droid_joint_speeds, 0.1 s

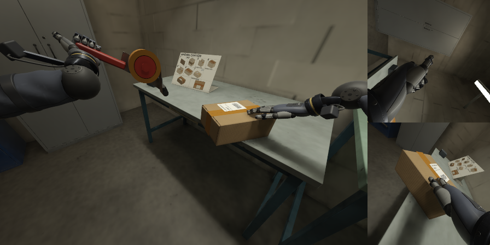R joints 125 81 -111 101 111 -60 -19, 519 -372 854, 11 7 -99, 79 60 13, 31, tips 55 104 75, 27 144 95, 7 156 99, -18 145 97, -40 123 85. L joints 124 50 -104 112 3 -78 -123, 613 265 1185, 64 -14 75, -62 -68 40, 0, tips 65 -95 80, 22 -42 66, 5 -40 66, -11 -38 65, -28 -41 69. Torso joints 425. Base. Head -3 34. Camera 138 -2 1155, 83 -5 -56, -5 -100 0

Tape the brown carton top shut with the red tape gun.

[-0.02, -0.01, 0.02, -0.08, 0.03, -0.03, -0.08, 0.87, 0.000, 0.000, 0.000, 0.000, -0.019, 0.022, 0.000, -0.009, 0.009, -0.002, -0.007, 0.017, 0.000, 0.000, 0.000, 0.00, 0.03, 0.00, 0.01, -0.01, 0.02, 0.01, 1.00, 0.000, 0.000, 0.000, 0.000, 0.000, 0.000, 0.000, 0.000, 0.000, 0.000, 0.000, 0.000, 0.000, 0.000, 0.000, 0.001, 0.000, 0.000, 0.00, 0.00, 0.00]
